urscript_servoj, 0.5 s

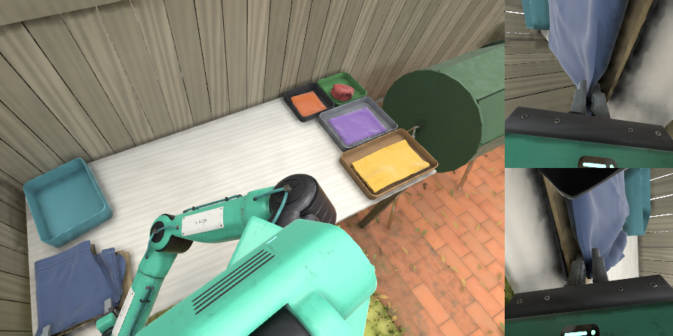R joints 53 -13 -112 64 12 -101 44, 545 96 51, 73 -44 -52, 39 -35 85, 10. L joints 29 43 -60 83 31 -11 -75, 672 235 51, 73 -44 -52, -39 36 -85, 8. Torso joints 804. Base. Camera 89 -1 1067, 20 -50 -85, -92 -40 2
servoj([0.9281, -0.2201, -1.9633, 1.1159, 0.2172, -1.7586, 0.7674]) # right
rq_move(231) # right
servoj([0.5138, 0.7495, -1.0499, 1.4409, 0.5347, -0.1980, -1.3028]) # left
rq_move(236) # left
set_torso([0.804])
set_base([0.000, 0.000, 0.0000])

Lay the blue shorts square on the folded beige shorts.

servoj([0.9337, -0.2246, -1.9706, 1.1159, 0.2081, -1.7771, 0.7670]) # right
rq_move(180) # right
servoj([0.5100, 0.7498, -1.0424, 1.4392, 0.5365, -0.1691, -1.3002]) # left
rq_move(180) # left
set_base([0.000, 0.000, -0.0002])
